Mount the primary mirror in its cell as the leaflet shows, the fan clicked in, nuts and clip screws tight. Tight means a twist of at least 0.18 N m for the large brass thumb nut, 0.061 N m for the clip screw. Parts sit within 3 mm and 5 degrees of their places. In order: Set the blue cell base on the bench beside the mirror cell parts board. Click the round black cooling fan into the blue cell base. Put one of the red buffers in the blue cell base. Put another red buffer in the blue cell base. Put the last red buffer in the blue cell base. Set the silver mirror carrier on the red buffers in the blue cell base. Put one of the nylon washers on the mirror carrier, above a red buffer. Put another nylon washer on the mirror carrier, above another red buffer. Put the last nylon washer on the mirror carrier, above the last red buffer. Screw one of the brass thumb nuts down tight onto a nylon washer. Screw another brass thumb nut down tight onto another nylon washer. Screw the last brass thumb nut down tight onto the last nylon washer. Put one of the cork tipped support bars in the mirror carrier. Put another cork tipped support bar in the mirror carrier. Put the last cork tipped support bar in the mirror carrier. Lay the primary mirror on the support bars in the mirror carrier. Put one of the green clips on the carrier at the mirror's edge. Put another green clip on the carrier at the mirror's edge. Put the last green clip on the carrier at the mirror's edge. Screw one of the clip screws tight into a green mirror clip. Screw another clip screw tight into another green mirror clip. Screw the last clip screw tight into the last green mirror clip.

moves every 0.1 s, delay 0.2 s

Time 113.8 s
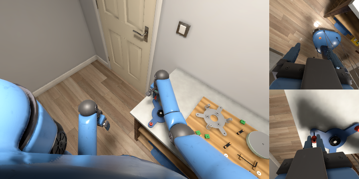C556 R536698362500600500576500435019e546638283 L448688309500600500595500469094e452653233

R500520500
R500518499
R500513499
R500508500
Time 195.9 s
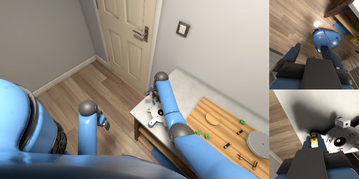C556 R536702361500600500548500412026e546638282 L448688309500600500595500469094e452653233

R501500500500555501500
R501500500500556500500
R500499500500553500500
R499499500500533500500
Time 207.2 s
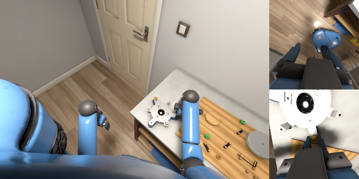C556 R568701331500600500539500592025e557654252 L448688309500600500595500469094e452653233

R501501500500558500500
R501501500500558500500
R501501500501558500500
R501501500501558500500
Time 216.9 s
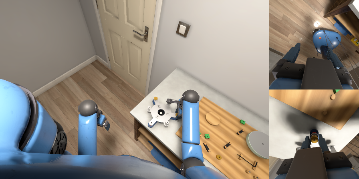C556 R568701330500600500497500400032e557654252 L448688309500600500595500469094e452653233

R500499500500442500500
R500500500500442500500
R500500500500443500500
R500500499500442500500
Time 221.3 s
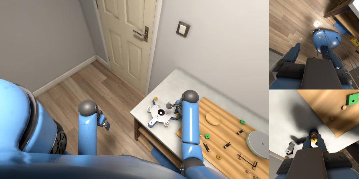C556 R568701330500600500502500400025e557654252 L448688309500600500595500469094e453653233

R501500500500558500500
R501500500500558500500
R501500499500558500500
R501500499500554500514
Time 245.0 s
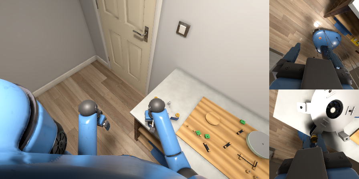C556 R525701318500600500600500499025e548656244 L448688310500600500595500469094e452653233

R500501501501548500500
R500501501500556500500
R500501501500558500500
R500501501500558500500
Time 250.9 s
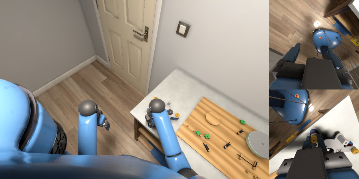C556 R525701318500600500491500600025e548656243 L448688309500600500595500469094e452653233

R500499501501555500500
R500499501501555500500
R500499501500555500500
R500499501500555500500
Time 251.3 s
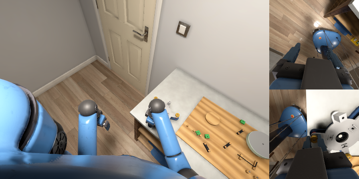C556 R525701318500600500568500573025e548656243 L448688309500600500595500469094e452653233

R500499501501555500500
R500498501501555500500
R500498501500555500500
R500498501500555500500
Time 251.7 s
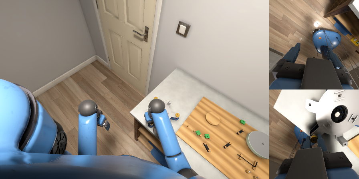C556 R525701318500600500600500498025e548656243 L448688309500600500595500469094e452653233

R500498501501555500500
R501498501500555500500
R501498501500555500500
R501498501501555500500
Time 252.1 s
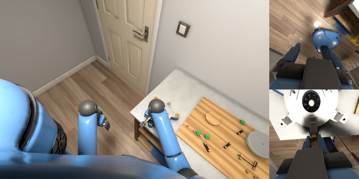C556 R525701318500600499565500424025e548656243 L448688309500600500595500469094e452653233

R501498501500555500500
R501498501500555500500
R501498501500555499500
R501498500500555499500
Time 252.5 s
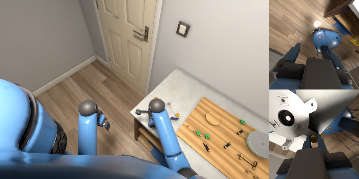C556 R525701318500600499487499401025e549656243 L448688309500600500595500469094e452653233

R501498500500555500500
R501498500500552500515
R501498500500532500507
R501498500500511500500
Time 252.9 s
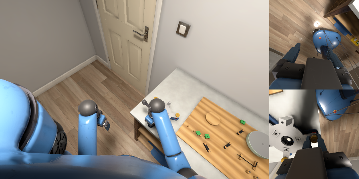C556 R525701318500600499424499435025e548656243 L448688309500600500595500469094e452653233

hold
hold
hold
hold
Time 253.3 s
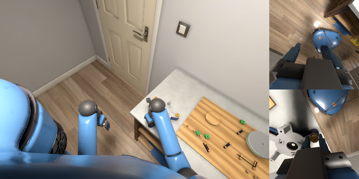C556 R525701318500600500413499451032e548656243 L448688309500600500595500469094e452653233

hold
R500500499500476500500
R500499499500453500500
R500499500500446500500
R500500501500445500500
R500500500500445500500
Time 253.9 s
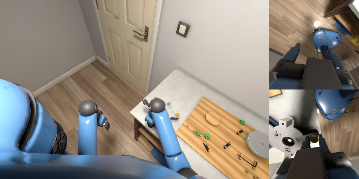C556 R525701318500600499435499424032e548656243 L448688309500600500595500469094e452653233

R500500500500445500500
R500500500500445500500
R500499500500445500500
R500499500500445500500
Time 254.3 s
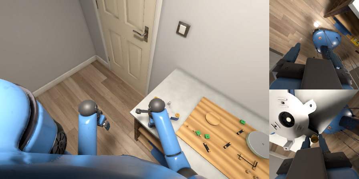C556 R525701318500600499524499403032e548656243 L448688309500600500595500469094e452653233

R500500500500445500500
R500500500500445500500
R500500499500445500500
R500500500500445500500
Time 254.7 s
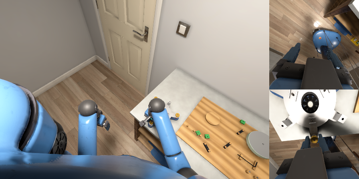C556 R525701318500600500583500445032e548656243 L448688309500600500595500469094e452653233

R500500500500446500500
R500499500500446500500
R500500500500445500500
R500500500500445500500
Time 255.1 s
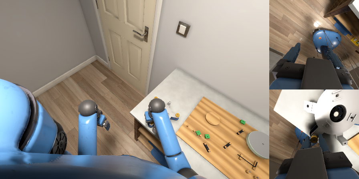C556 R525701318500600500597500525032e548656243 L448688309500600500595500469094e452653233

R500500500500445500500
R500499500500445500500
R500499500500445500500
R500500500501445500500
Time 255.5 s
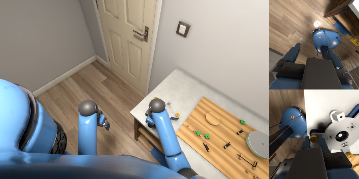C556 R525701318500600500536500593032e548656243 L448688309500600500595500469094e452653233

R500500500501445500500
R500500499500445500500
R500500500500449500468
R500500500500469500500
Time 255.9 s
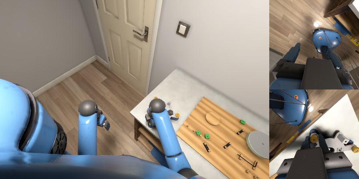C556 R525701318499600500454499589032e549656243 L448688309500600500595500469094e452653233

R500499500500489500500
hold
R500499500500504500500
R500499500500524500500
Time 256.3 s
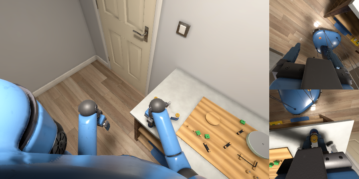C556 R525701318499600500424500565025e548656243 L448688309500600500595500469094e452653233

R500499500500545500500
R500499500500553500500
R500500500500554500500
R499500500500555500500
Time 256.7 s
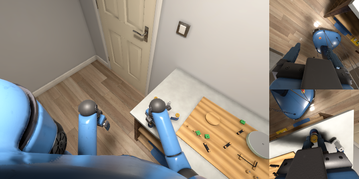C556 R525701318499600500451500587025e549656243 L448688309500600500595500469094e452653233

R499500501500555500500
R500500501500555500500
R500500501500555500500
R500500501500555500500
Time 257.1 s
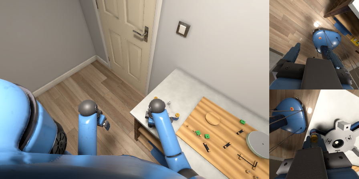C556 R525701318500600500532500595025e548656243 L448688309500600500595500469094e452653233

R500500501500555500500
R500500501500555500500
R500500501500555500500
R500500501500555500500
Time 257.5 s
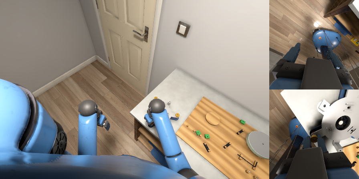C556 R525701318500600500592500539025e549656243 L448688309500600500595500469094e452653233

R500500501500555500500
R500500501500555500500
R501500501500555500500
R501500501500555500500
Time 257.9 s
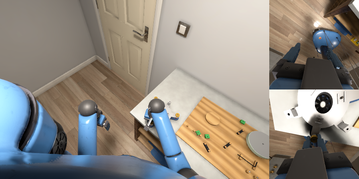C556 R525701318501600500590499457025e548656243 L448688309500600500595500469094e452653233

R501500501500555500500
R501500501500555500500
R501500501500555500500
R501500501500555500500
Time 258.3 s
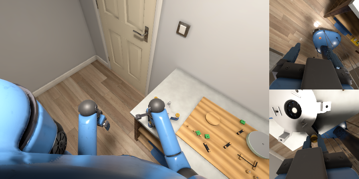C556 R525701318500600499528499404025e549656243 L448688309500600500595500469094e453653233

R501500500500555500500
R501500500500555500500
R501500500500551500515
R501500500500532500507
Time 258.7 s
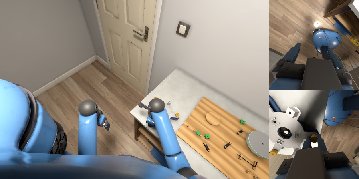C556 R525701318500600499439499421025e548656243 L448688309500600500595500469094e452653233

R501500500500511500500
hold
hold
hold
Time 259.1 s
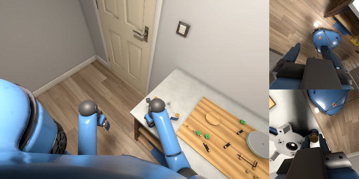C556 R525701318500600499413500451032e548656243 L448688309500600500595500469094e452653233

R499500500500477500500
R500500500500453500500
R500499500500445500500
R500499500500446500500
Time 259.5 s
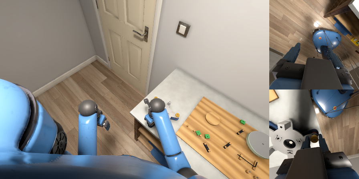C556 R525701318500600499436499423032e548656243 L448688309500600500595500469094e452653233

R500500500500446500500
R500500500500445500500
R500500499500445500500
R500500499500445500500
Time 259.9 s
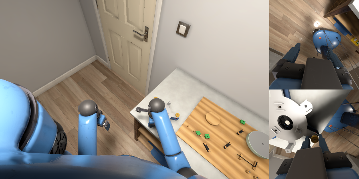C556 R525701318500600499514499401032e548656243 L448688309500600500595500469094e452653233

R500500500500445500500
R500499500500445500500
R500499500500445500500
R500500500500445500500
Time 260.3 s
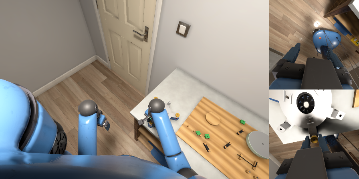C556 R525701318500600500577500436032e548656243 L448688309500600500595500469094e452653233

R500500500500445500500
R500500500500445500500
R500500500500445500500
R500500500500445500500
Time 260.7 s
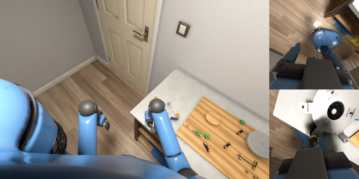C556 R525701318500600500599500515032e548656243 L448688309500600500595500469094e452653233

R500500500500445500500
R500500500500445500500
R500499500500445500500
R500499500500446500500
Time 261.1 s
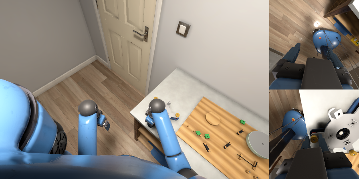C556 R525701318500600500555500584032e549656243 L448688309500600500595500469094e452653233

R500500500501445500500
R500500500501445500500
R500500500500445499500
R500500500500449499468
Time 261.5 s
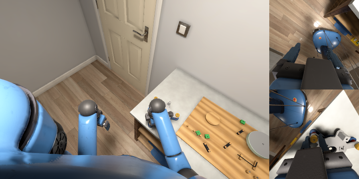C556 R525701318499600500464499593032e549656243 L448688309500600500595500469094e452653233

R500500500500469500500
R500499500500489500500
hold
hold
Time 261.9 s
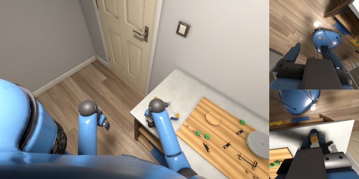C556 R525701318500600500424500565026e548656243 L448688309500600500595500469094e452653233

hold
R500499500500504500500
R500499500500524500500
R500499500500545500500
R500499500500553500500
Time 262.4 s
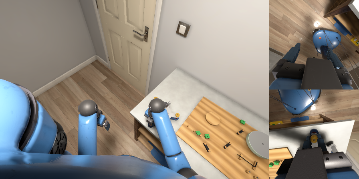C556 R525701318500600500425500567025e548656243 L448688309500600500595500469094e452653233

R499499500500554500500
R499499500500555500500
R499499501500555500500
R499499501500555500500
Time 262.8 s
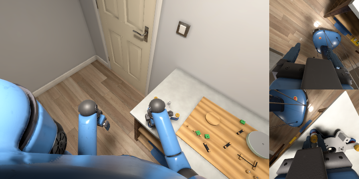C556 R525701318500600500491500600025e548656243 L448688309500600500595500469094e452653233

R500499501500555500500
R500499501500555500500
R500499501500555500500
R500500501500555500500
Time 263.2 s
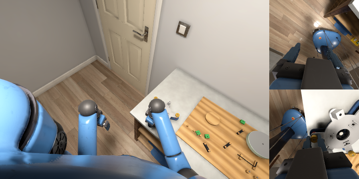C556 R525701318500600500576500566025e548656243 L448688309500600500595500469094e452653233

R500500501500555500500
R500500502500555500500
R500500502500555500500
R501500501500555500500
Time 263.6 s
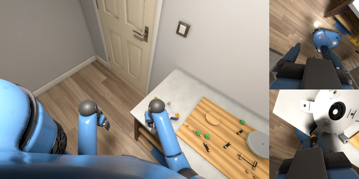C556 R525701318500600500599500487025e548656243 L448688309500600500595500469094e452653233

R501500501500555500500
R501500501500555500500
R501500501500555500500
R501500501500555500500
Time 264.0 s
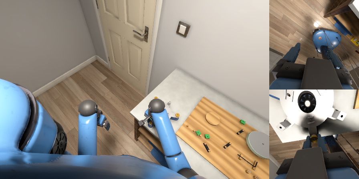C556 R525701318500600500557500418025e549656243 L448688309500600500595500469094e453653233

R501500501500555500500
R501500501500555500500
R501500500500555500500
R501500500500555500500
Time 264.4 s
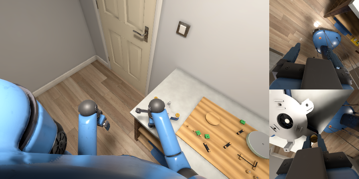C556 R525701318500600500486500401025e549656243 L448688309500600500595500469094e453653233

R501500500500551500515
R501500500500532500507
R501500500500511500500
hold
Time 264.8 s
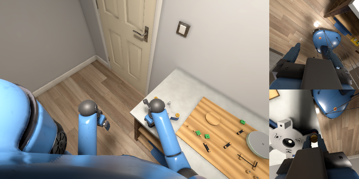C556 R525702318500600500418500442025e548656243 L448688309500600500595500469094e452653233

hold
hold
hold
hold
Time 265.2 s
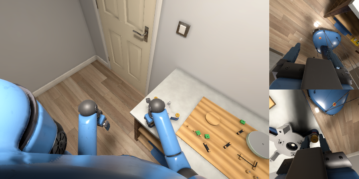C556 R525702318500600500413500451032e548656243 L448688309500600500595500469094e452653233

R500499499500477500500
R500499500500453500500
R500500500500446500500
R500500500500445500500
